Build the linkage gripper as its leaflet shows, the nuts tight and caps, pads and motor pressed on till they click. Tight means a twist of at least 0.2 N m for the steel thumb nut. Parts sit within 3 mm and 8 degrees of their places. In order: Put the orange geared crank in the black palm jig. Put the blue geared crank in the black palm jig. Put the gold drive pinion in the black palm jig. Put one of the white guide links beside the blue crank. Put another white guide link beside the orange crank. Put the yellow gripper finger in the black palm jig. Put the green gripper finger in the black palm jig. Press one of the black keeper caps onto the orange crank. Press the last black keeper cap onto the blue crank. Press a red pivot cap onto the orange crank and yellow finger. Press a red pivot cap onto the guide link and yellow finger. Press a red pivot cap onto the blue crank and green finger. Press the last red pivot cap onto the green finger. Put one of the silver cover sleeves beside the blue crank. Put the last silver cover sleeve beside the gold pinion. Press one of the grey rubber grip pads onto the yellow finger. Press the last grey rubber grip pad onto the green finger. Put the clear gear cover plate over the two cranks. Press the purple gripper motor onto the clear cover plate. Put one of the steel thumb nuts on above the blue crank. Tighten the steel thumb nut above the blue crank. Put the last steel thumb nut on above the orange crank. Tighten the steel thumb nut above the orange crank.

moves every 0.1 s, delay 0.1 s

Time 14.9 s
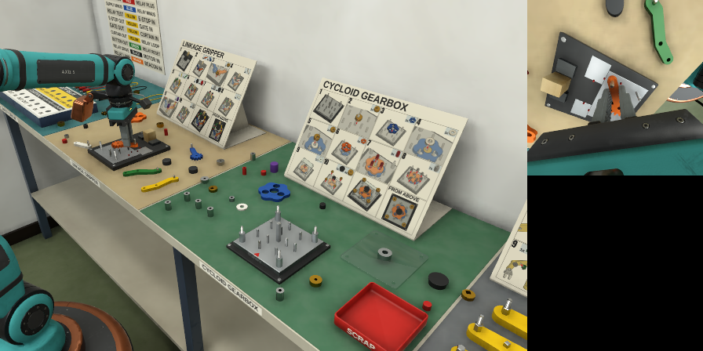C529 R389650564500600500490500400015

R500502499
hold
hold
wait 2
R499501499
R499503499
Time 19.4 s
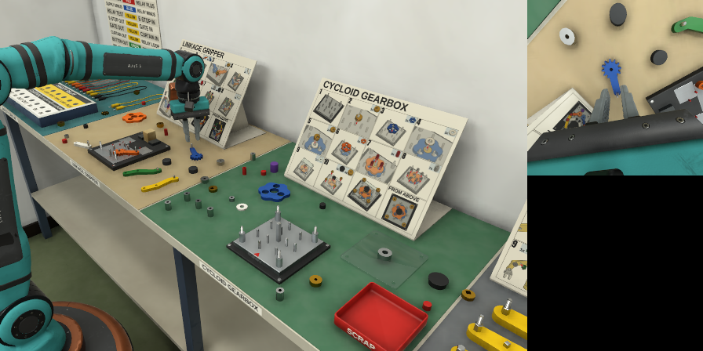C529 R438649570500600500407500463020

R499501499
hold
hold
hold
R499506501500500500509
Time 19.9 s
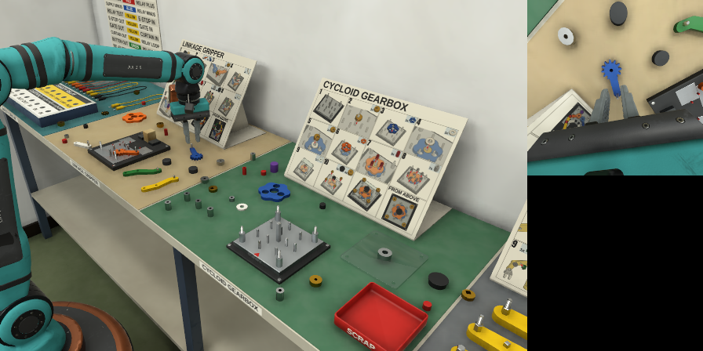C529 R438650570500600500407500463020

R499512502
R499519502
R499521501
R498519500
R499514500
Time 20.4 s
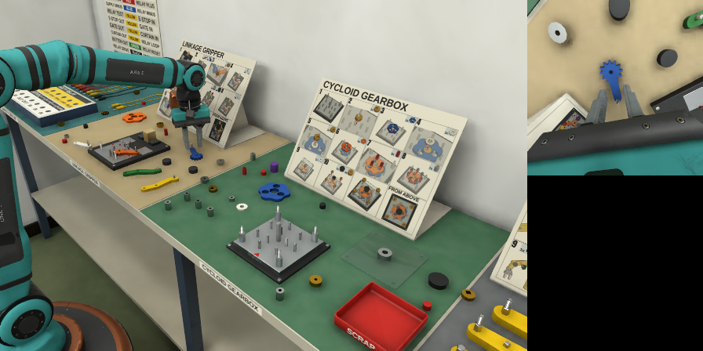C529 R438657570500600500407500463029

R499509499
R499504499
hold
hold
hold
R499499500500500500471
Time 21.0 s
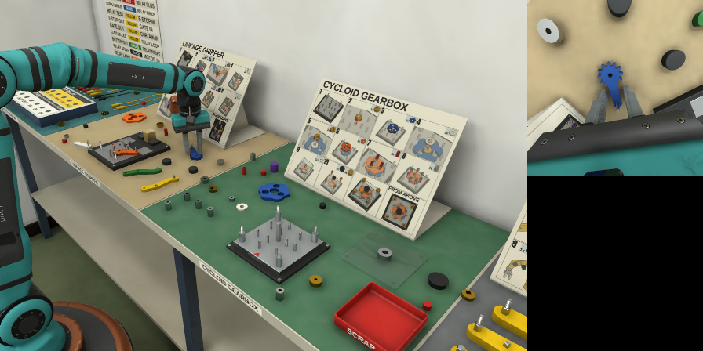C529 R438660570500600500407500463029

hold
hold
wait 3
R499495499
R499487499
R499480499
